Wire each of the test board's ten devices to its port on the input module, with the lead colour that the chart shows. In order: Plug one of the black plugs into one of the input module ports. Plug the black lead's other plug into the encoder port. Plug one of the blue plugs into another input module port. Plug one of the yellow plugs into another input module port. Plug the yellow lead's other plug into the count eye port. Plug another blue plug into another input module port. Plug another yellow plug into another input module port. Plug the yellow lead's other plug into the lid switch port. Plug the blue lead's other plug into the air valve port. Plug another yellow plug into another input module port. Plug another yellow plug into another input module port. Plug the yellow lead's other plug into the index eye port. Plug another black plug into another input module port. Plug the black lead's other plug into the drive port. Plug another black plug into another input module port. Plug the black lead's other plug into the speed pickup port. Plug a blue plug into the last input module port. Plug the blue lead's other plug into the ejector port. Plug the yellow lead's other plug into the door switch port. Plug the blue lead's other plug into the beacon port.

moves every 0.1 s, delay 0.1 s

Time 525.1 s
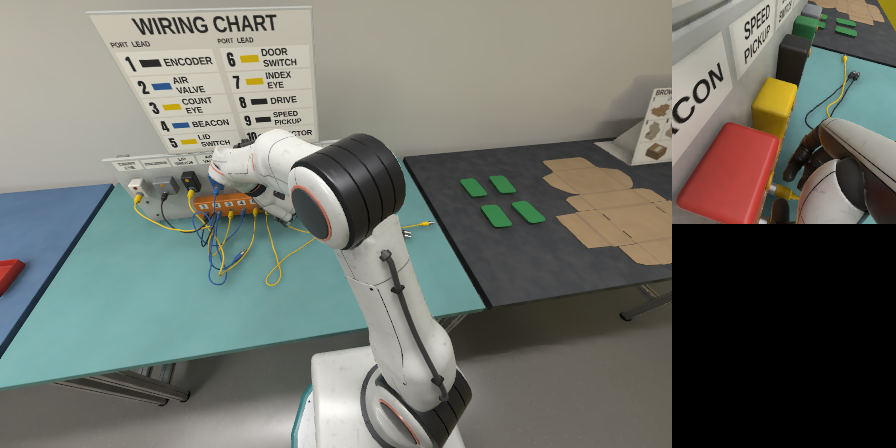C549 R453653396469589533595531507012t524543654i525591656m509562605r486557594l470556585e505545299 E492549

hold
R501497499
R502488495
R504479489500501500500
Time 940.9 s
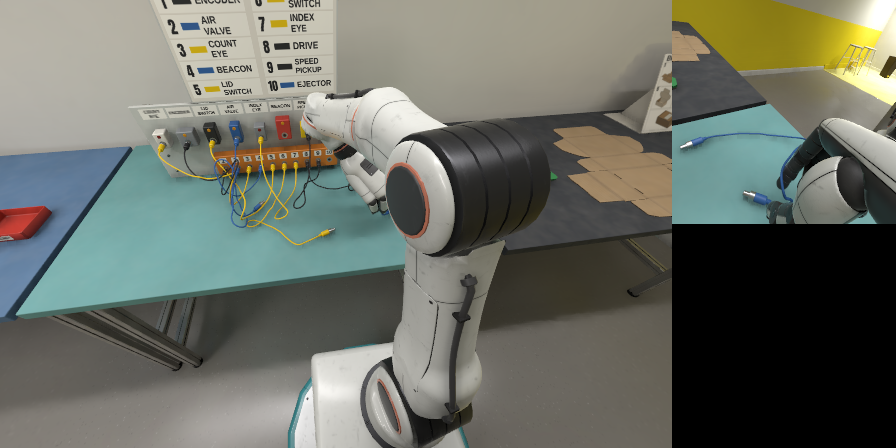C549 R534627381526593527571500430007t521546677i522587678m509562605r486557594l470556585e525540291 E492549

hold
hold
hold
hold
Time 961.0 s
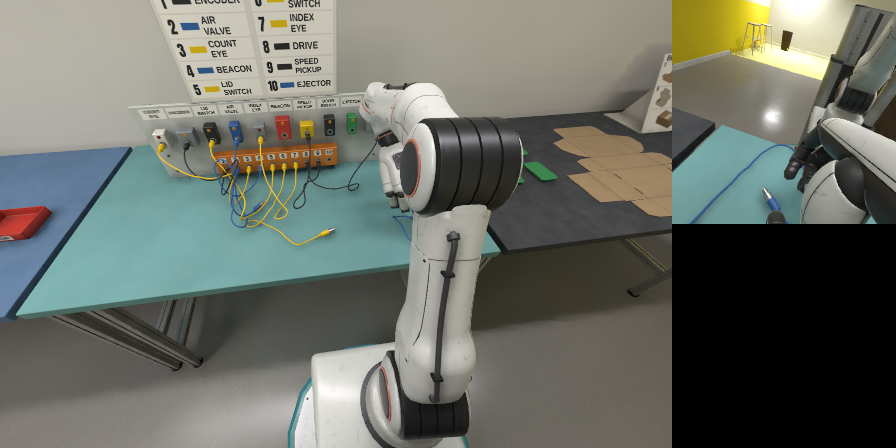C549 R559630377537593504510500401027t522530659i524594656m509562605r486557594l470556585e532546307 E492549

R500511499t502510497i500497500
R500505499t501507499
Rt500498499i501496499m500500499r500500499l500500499
Rt500498500i500499500m500501500r499500500l501500500
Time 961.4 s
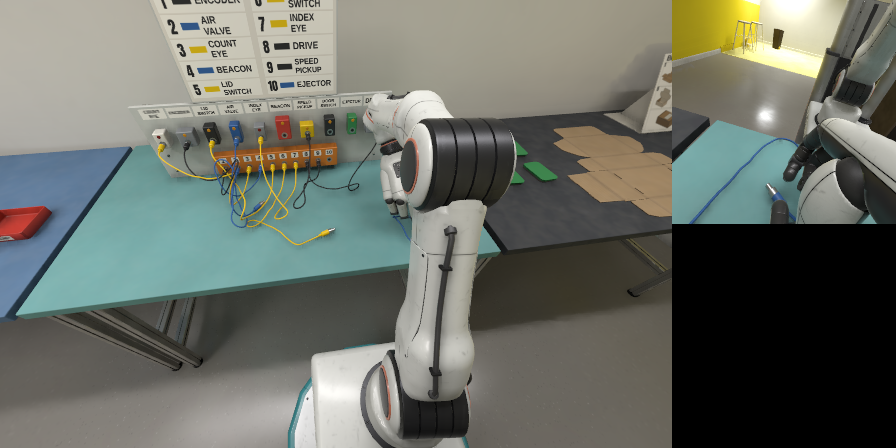C549 R560636376538593503507500400014t524541654i525591656m509561605r486557594l470556585e533547309 E492549

Ri500499500r499500500
Rt500506498i500496498m500500498r500500498l500500498
R500500499500503500500t500502500i500500499m500500501r501500500l500499500
R500502500500507500500t500503501i500502501
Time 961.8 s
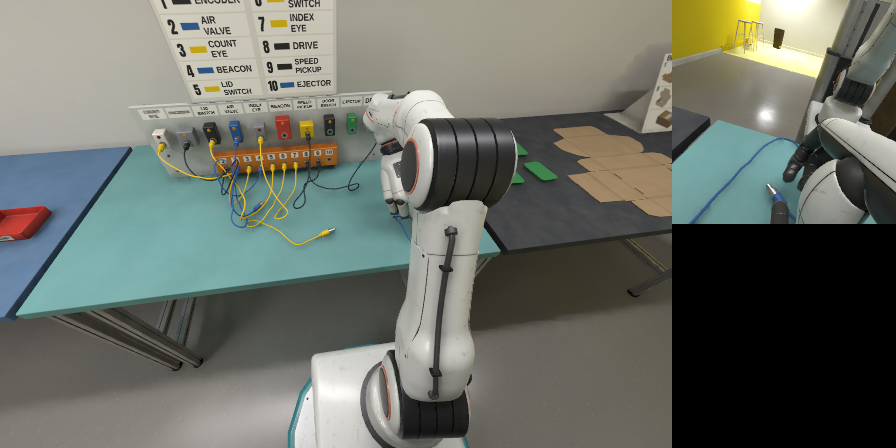C549 R560636376537593503507500400014t524540654i525589656m509562604r485557593l470556584e533547309 E492549

R500503500500511500500l500500501
R500504499500514500500
R500504499501514500500
R501503500501514500500
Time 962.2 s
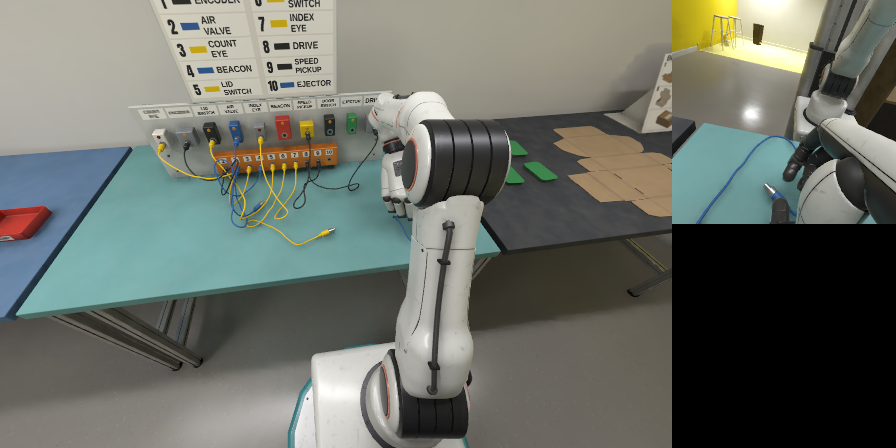C549 R559638376538593496488500401012t524543655i525591657m509562606r486557593l470555584e535550314 E492549

R501502499500514500500
R501503499500514500500
R501504498500514500500
R501503498501514501500
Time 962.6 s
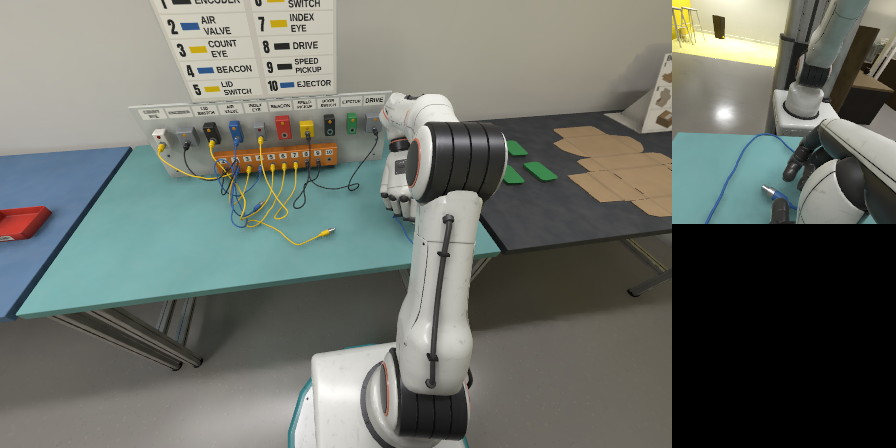C549 R559639376536592488467500406012t524543655i525591657m509562606r486557593l470556584e538553318 E492549

R501502498501511501500
R500500499500507500500
R500500499500503500500
hold
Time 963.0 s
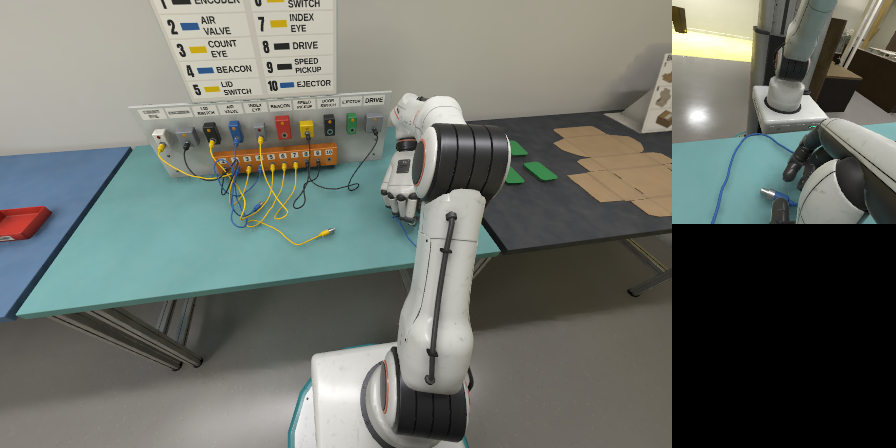C549 R559640375534592482453500412012t524543655i525591657m509562606r486557593l470556584e540554319 E492549

hold
hold
R500502500500501500500
R500504500500502500500
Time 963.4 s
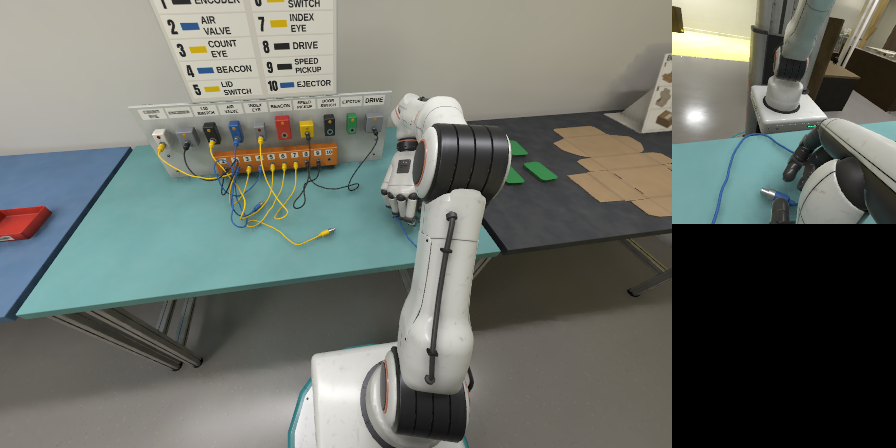C549 R559641375534593482453501412012t524543655i525591657m509562606r486557593l470556584e540554319 E492549

R499507500500502500500
R499508500500502500500
R500506500
R500503500501501501500
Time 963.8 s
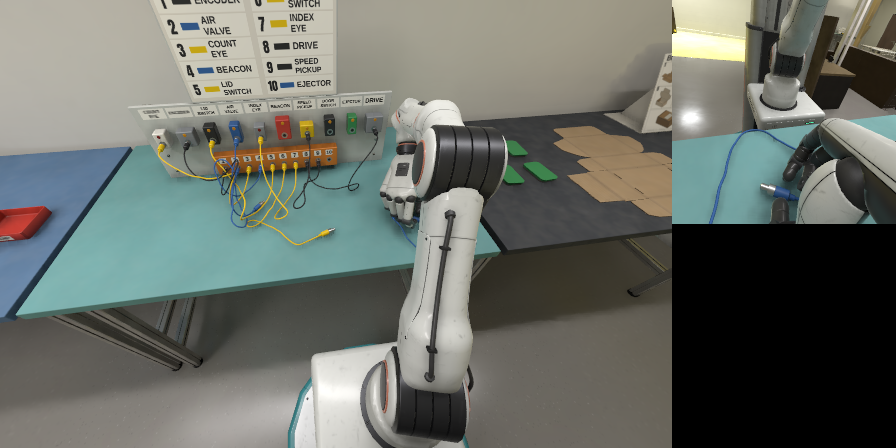C549 R559644376533592481450500413012t524543655i525591657m509562606r486557593l470556584e540556321 E492549

R500501499
hold
R500499499500500500500
hold
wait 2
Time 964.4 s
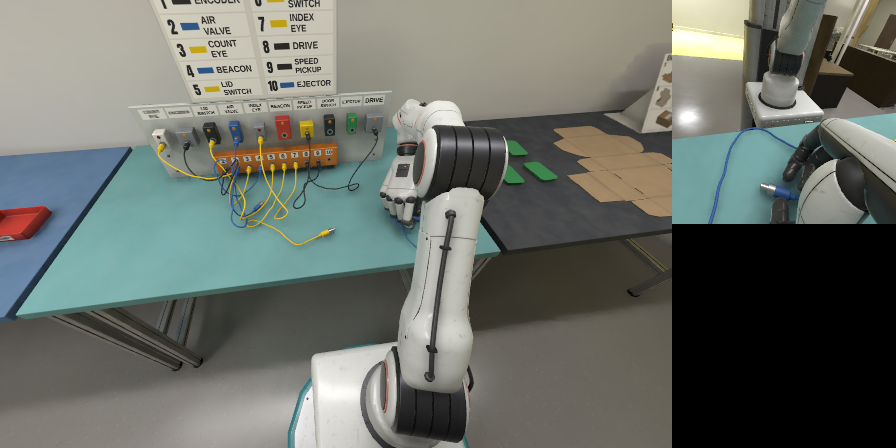C549 R559645375533593481449500414012t524543655i525591657m509562606r486557593l470556584e541555321 E492549

R500500500
hold
R500501499
R500502499
R500502499
